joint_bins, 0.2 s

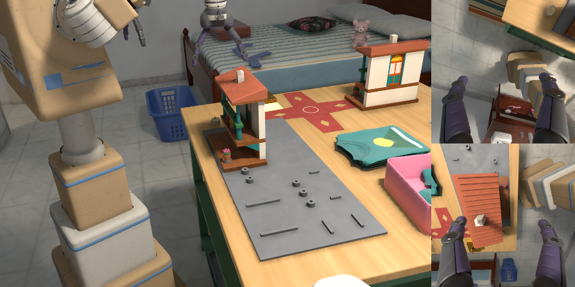R joints 123 16 -115 95 -72 29 16, 407 -170 1118, 1 0 -100, -88 48 0, 126, tips 0 -76 146, 0 74 147. L joints 123 44 -111 114 -83 22 -113, 358 309 1109, 0 0 -100, 0 -100 0, 126, tips 0 75 146, 0 -74 147. Torso joints 598. Base. Camera -251 -1117 1457, 48 74 -47, 81 -58 -7

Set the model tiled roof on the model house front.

128 136 134 155 133 120 159 255 128 128 128 128 128 128 127 128 128 128 129 127 128 255 128 128 128 128 128 128 129 128 128 128
